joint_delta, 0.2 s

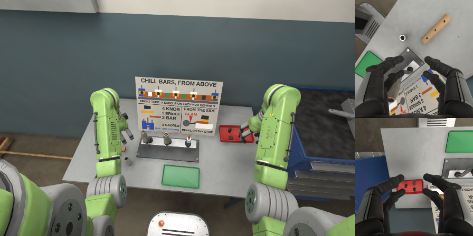R joints 12 -23 82 54 119 149 16, 464 -281 1041, 0 0 -100, -1 100 0, 39, tips 18 -27 146, 18 28 146, -18 28 147, -18 -27 146. L joints 14 -7 42 80 116 153 -35, 466 294 972, 0 -1 -100, 73 68 -1, 43, tips 19 29 146, 18 -29 147, -18 -30 147, -18 30 147. Torso joints 830. Base. Head 5 55. Camera 105 6 1666, 57 5 -82, 9 -100 0

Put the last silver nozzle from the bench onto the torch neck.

R500500500500500500500501t500501500i500500500m500500500r500500500 L513512436539533462605502t500501500i500499500m500500500r500500500 B500500500 E500500
